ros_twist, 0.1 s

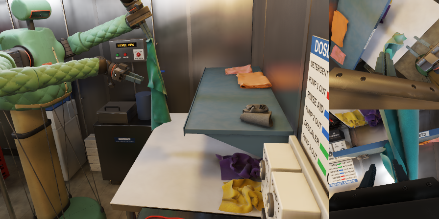R 801 -187 1348, 92 12 -37, -13 99 0, 43. L 847 -134 1544, 37 10 -92, -83 -41 -38, 2. Base. Camera 1308 -1341 1646, -30 89 -34, 95 30 -8

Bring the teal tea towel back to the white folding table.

right_twist: {linear: {x: 0.097, y: 0.021, z: -0.040}, angular: {x: -0.01, y: -0.07, z: -0.07}}
right_gripper: {position: 0.043}
left_twist: {linear: {x: 0.000, y: 0.000, z: 0.000}, angular: {x: 0.00, y: 0.00, z: 0.00}}
left_gripper: {position: 0.000}
cmd_vel: {linear: {x: 0.000, y: 0.000}, angular: {z: 0.00}}
